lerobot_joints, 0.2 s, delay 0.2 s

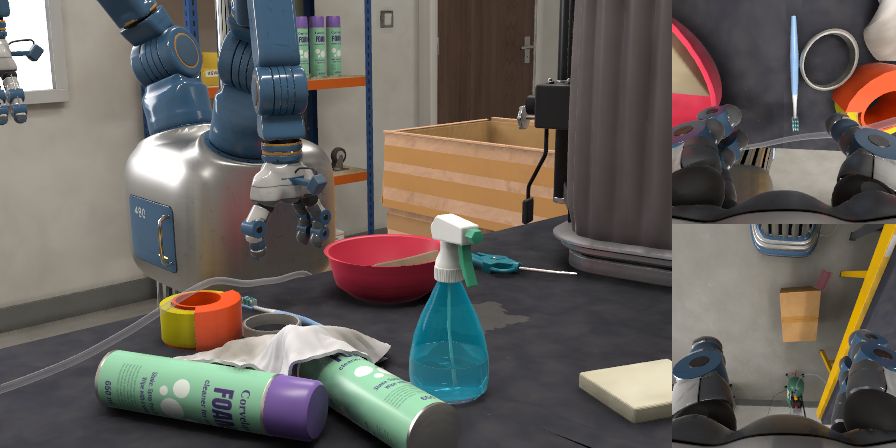R joints -24 34 6 96 -23 62 -47, 448 8 301, 0 0 -100, 0 100 0, 115, tips 0 -72 116, 15 70 117, -15 70 117. L joints 29 20 -36 129 6 18 119, 191 475 120, -1 0 -100, 99 11 -1, 78, tips 0 51 116, 15 -49 117, -15 -49 117. Torso joints 180. Camera 909 1520 429, -60 -77 -22, -79 62 -2
{"right_j1.pos": -24.3, "right_j2.pos": 34.2, "right_j3.pos": 5.6, "right_j4.pos": 96.3, "right_j5.pos": -23.5, "right_j6.pos": 61.9, "right_j7.pos": -47.4, "right_grip.pos": 100, "right_thumb_x.pos": 0.0, "right_thumb_y.pos": -71.6, "right_thumb_z.pos": 115.8, "right_index_x.pos": 15.3, "right_index_y.pos": 70.4, "right_index_z.pos": 117.4, "right_middle_x.pos": -15.3, "right_middle_y.pos": 70.4, "right_middle_z.pos": 117.4, "left_j1.pos": 29.3, "left_j2.pos": 19.5, "left_j3.pos": -35.9, "left_j4.pos": 128.7, "left_j5.pos": 6.0, "left_j6.pos": 17.7, "left_j7.pos": 119.1, "left_grip.pos": 68, "left_thumb_x.pos": 0.0, "left_thumb_y.pos": 51.4, "left_thumb_z.pos": 116.0, "left_index_x.pos": 15.2, "left_index_y.pos": -49.1, "left_index_z.pos": 117.1, "left_middle_x.pos": -15.2, "left_middle_y.pos": -48.9, "left_middle_z.pos": 117.1, "t1.pos": 180.3}

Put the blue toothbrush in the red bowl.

{"right_j1.pos": -24.3, "right_j2.pos": 34.2, "right_j3.pos": 5.6, "right_j4.pos": 96.3, "right_j5.pos": -23.4, "right_j6.pos": 61.9, "right_j7.pos": -47.5, "right_grip.pos": 100, "right_thumb_x.pos": 0.0, "right_thumb_y.pos": -71.6, "right_thumb_z.pos": 115.8, "right_index_x.pos": 15.3, "right_index_y.pos": 70.4, "right_index_z.pos": 117.4, "right_middle_x.pos": -15.3, "right_middle_y.pos": 70.4, "right_middle_z.pos": 117.4, "left_j1.pos": 35.3, "left_j2.pos": 27.5, "left_j3.pos": -28.5, "left_j4.pos": 126.1, "left_j5.pos": 12.0, "left_j6.pos": 12.2, "left_j7.pos": 116.1, "left_grip.pos": 37, "left_thumb_x.pos": 0.0, "left_thumb_y.pos": 33.3, "left_thumb_z.pos": 107.8, "left_index_x.pos": 15.2, "left_index_y.pos": -29.7, "left_index_z.pos": 109.1, "left_middle_x.pos": -15.2, "left_middle_y.pos": -29.5, "left_middle_z.pos": 109.0, "t1.pos": 180.3}
